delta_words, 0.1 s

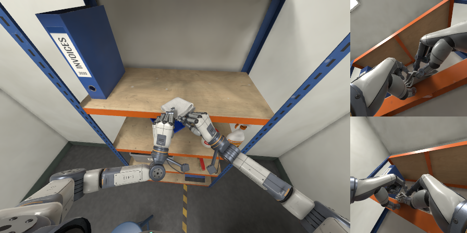R 26 355 309, -78 20 59, -16 -98 12, 0, tips 14 37 125, 16 52 126, 6 45 63, -10 43 56, -22 42 51. L -8 359 334, 24 5 97, 1 100 -5, 28, tips 15 -17 124, 15 -77 125, 6 -43 75, -10 -40 66, -22 -39 60. Camera 1666, 0 74 67, 100 0 0

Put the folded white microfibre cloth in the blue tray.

Rt503518493i503481492m500500500r500500500l500499500 L left 4 down 1 away 3 tipaway 0 close 1t500500500i499500500m500500500r500500500l501500500
